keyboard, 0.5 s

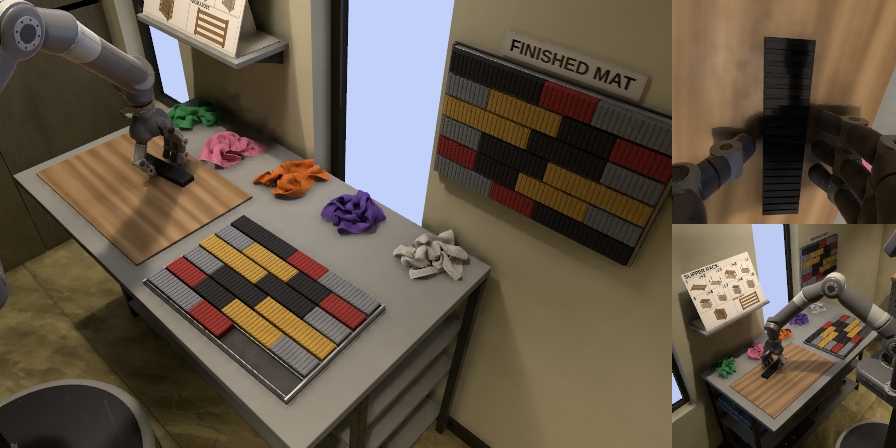R -486 913 1281, 5 100 7, 57 -9 82, 56, tips 0 -41 176, 30 39 178, 0 38 178, -30 38 178. Base. Camera 955, 0 66 75, 100 -1 0

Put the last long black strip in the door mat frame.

> f3 x31 thumb 0 21 -7 index 0 -10 -2 middle 0 -11 -3 ring 0 -10 -2
